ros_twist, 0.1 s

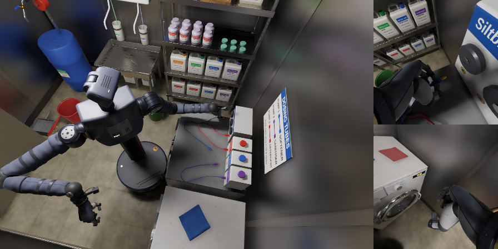R 437 -287 184, 9 23 -97, 93 -36 0, 17, tips 17 24 106, 17 69 107, 6 44 74, -10 40 66, -22 39 59. L 203 722 40, 43 10 -90, 72 -64 27, 2, tips 20 -34 106, 18 -57 109, 6 -45 62, -10 -43 56, -22 -42 51. Base. Camera 712 50 1303, -41 28 -87, 51 86 4

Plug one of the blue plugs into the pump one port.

right_twist: {linear: {x: 0.000, y: 0.000, z: 0.000}, angular: {x: 0.00, y: 0.00, z: 0.00}}
right_gripper: {position: 0.017}
right_thumb: {thumb_x: 0.000, thumb_y: 0.000, thumb_z: 0.000}
right_index: {index_x: 0.000, index_y: 0.000, index_z: 0.000}
right_middle: {middle_x: 0.000, middle_y: 0.000, middle_z: 0.000}
right_ring: {ring_x: 0.000, ring_y: 0.000, ring_z: 0.000}
right_little: {little_x: 0.000, little_y: 0.000, little_z: 0.000}
left_twist: {linear: {x: 0.019, y: 0.029, z: -0.006}, angular: {x: 0.03, y: -0.02, z: -0.11}}
left_gripper: {position: 0.000}
left_thumb: {thumb_x: -0.010, thumb_y: 0.005, thumb_z: 0.000}
left_index: {index_x: 0.000, index_y: 0.000, index_z: 0.000}
left_middle: {middle_x: 0.000, middle_y: 0.000, middle_z: 0.000}
left_ring: {ring_x: 0.000, ring_y: 0.000, ring_z: 0.000}
left_little: {little_x: 0.000, little_y: 0.000, little_z: 0.000}
cmd_vel: {linear: {x: 0.000, y: 0.000}, angular: {z: 0.00}}
